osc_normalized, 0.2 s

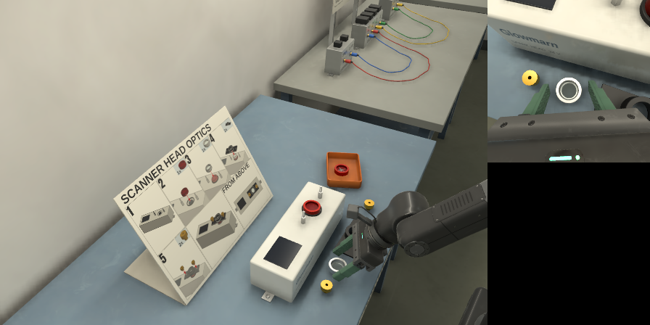R 452 140 826, 50 27 -82, 48 -88 0, 66. Base. Camera 196 796 1666, 50 -61 -62, -79 -62 -3

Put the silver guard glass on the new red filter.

[-0.005, 0.001, -0.007, 0.000, 0.000, 0.000, -0.19, 0.000, 0.000, 0.000]
